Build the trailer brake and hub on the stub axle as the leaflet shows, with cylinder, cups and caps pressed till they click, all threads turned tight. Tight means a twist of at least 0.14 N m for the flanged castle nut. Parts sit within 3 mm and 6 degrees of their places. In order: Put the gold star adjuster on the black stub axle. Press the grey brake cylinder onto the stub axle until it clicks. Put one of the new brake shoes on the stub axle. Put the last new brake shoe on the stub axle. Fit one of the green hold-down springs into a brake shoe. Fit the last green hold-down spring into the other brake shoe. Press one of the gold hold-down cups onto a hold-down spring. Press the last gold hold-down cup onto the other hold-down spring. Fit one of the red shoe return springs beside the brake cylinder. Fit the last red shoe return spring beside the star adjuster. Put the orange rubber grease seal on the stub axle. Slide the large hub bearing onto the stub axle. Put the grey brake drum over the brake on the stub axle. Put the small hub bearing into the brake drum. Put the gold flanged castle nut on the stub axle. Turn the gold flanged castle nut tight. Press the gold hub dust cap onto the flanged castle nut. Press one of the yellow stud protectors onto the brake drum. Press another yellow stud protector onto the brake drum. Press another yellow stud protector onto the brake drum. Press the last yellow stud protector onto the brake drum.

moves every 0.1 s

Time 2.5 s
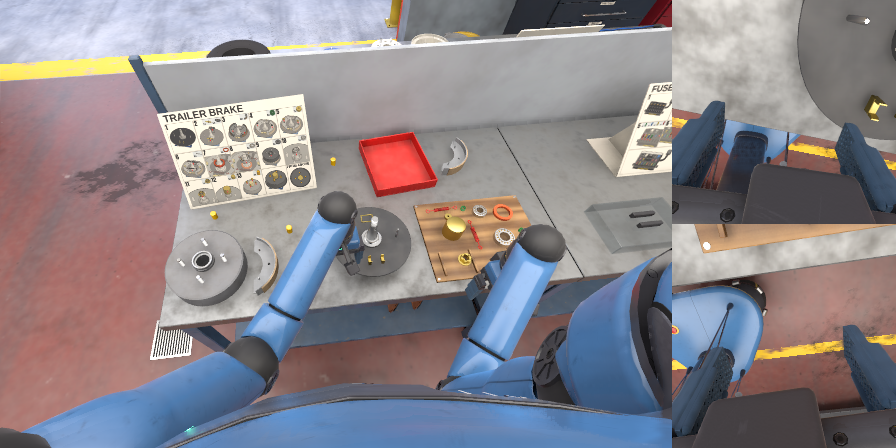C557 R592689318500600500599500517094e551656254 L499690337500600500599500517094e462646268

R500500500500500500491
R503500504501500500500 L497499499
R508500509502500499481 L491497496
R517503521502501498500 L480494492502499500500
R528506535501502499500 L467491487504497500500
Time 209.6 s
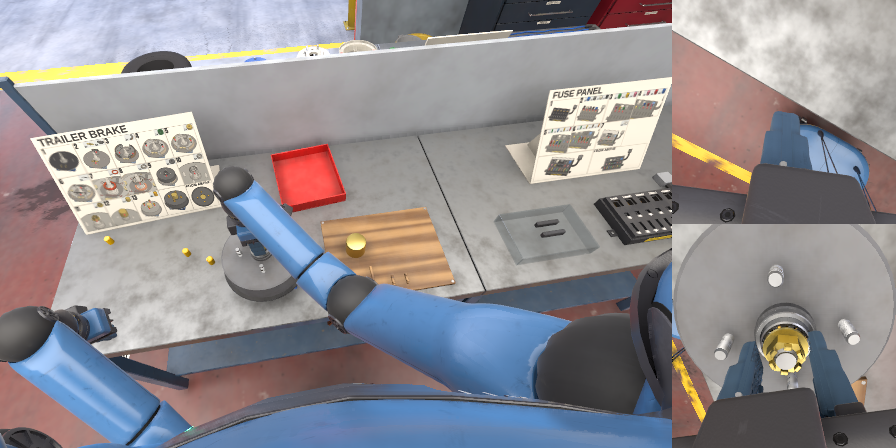C557 R450680345500600500467500595040e507634291 L379676290486596524587500549000e444656232

R501500500500448500500
R500500500500448500500
R500500500500448500500
R500500500500448500500
R500500500500452500476
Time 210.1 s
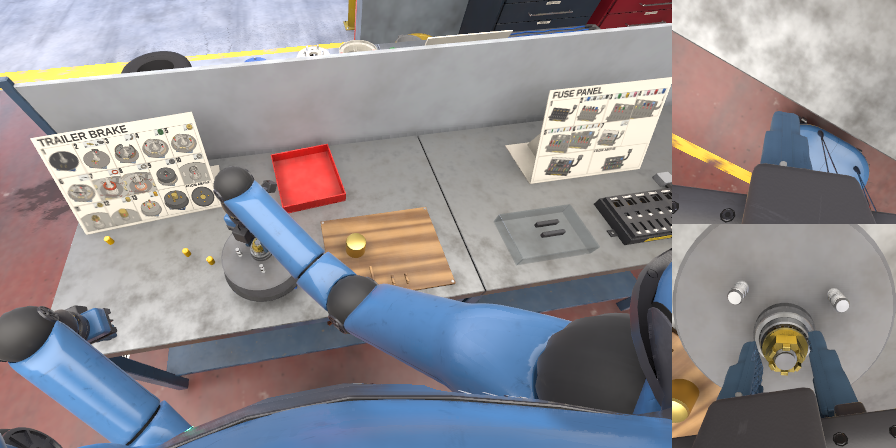C557 R450681345500600500403500525040e507634291 L379676290486596524587500549000e444656232

R500499500500472500500
R500499500500493500500
R500500500500502500500
R500500500500507500500
R500500500500524500500
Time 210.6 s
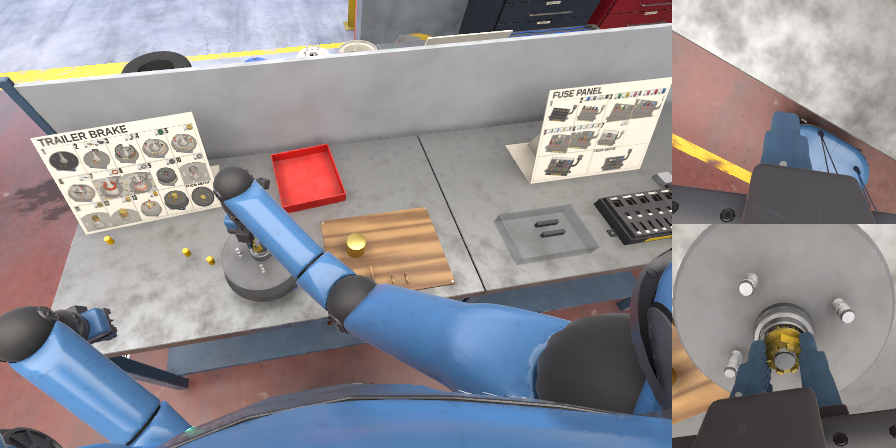C557 R450680345500600500402500519026e507634291 L379676290486596524587500549000e444656232

R500500500500543500500
R500500500500551500500
R501500500500552500500
R501500500500552500500
R501500500500552500500
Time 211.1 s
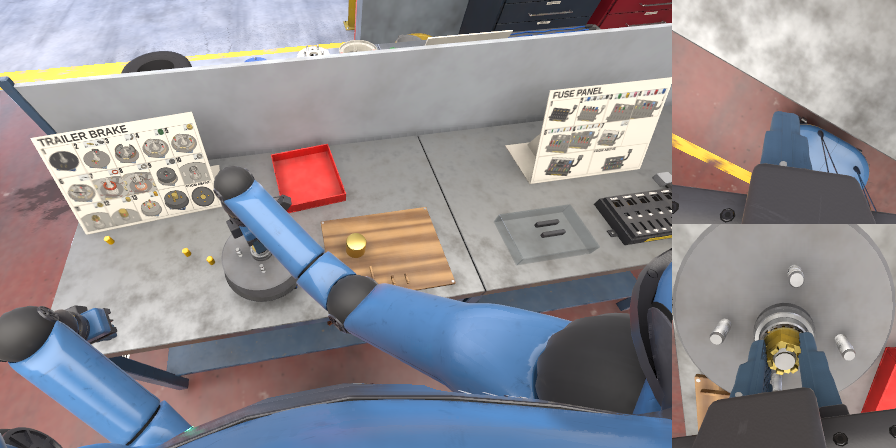C557 R450680345500600500460500592026e507634291 L379676290486596524587500549000e444656232

R501500499500552500500
R501500499500552500500
R501500499500552499500
R501500499500552499500
R501500499500552500500
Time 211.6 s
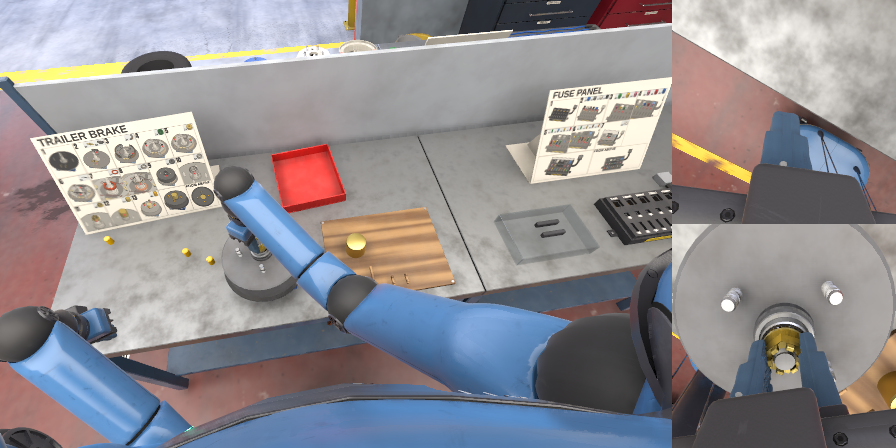C557 R450680345500600500555500583026e507634291 L379676290486596524587500549000e444656232

R501500499500552500500
R501500499500552499500
R501500499500552500500
R500500499500552500500
R500500499500552500500
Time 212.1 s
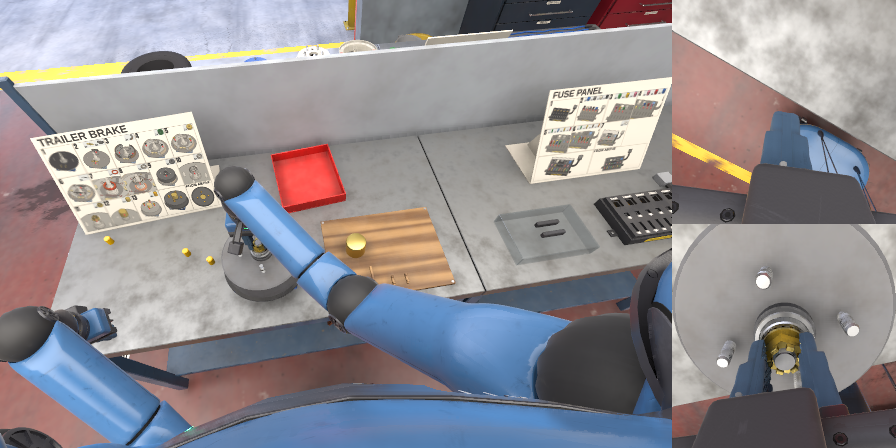C557 R450681345500600500600500499026e507634291 L379676290486596524587500549000e444656232

R500500499500552500500
R500500499500552500500
R500500499500552500500
R500500499500552500500
R500500499500552500500
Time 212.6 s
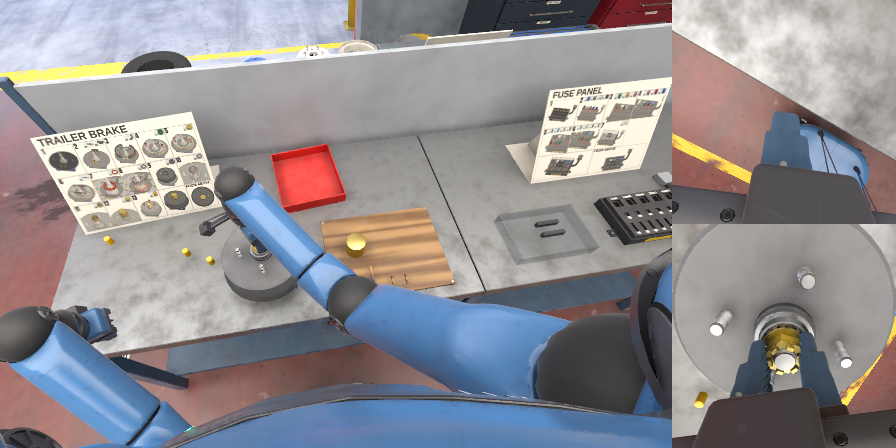C557 R450681345500600500553500415026e507635291 L379676290486596524587500549000e443656232

R500500499500552500500
R500500499500552500500
R500500499500552500500
R500500499500552500500
R500500499500548500500
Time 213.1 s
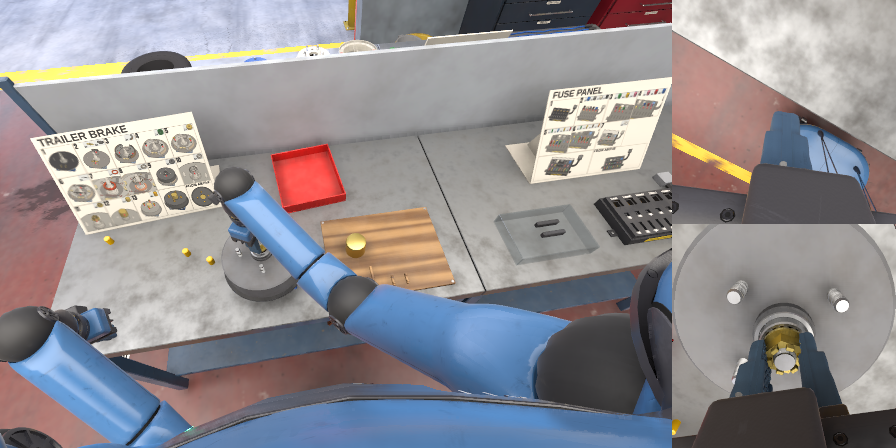C557 R450681345500600500459500409026e507635291 L379676290486596524587500549000e444656232

R500500499500530500500
hold
hold
hold
R500500500500499500515
R500500500500497500514
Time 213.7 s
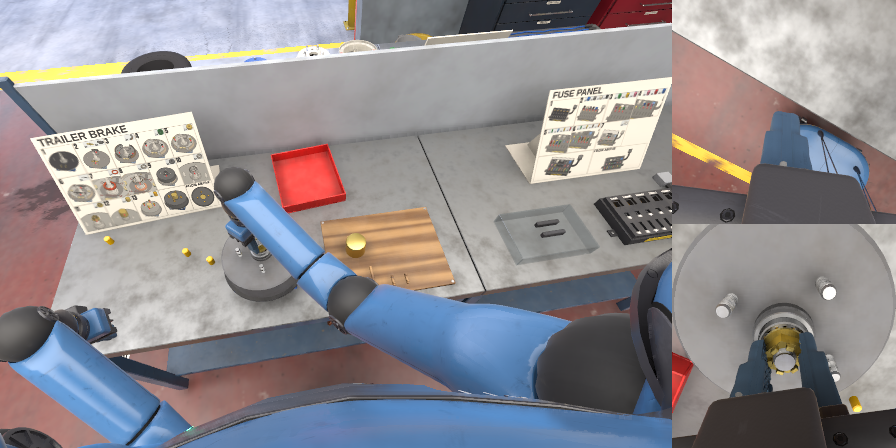C557 R450681345500600500444500417026e507635291 L379676290486596524587500549000e444656232

R500500500500496500500
R500500500500493500500
R500499500500476500500
R500499500500457500500
R500500500500449500500
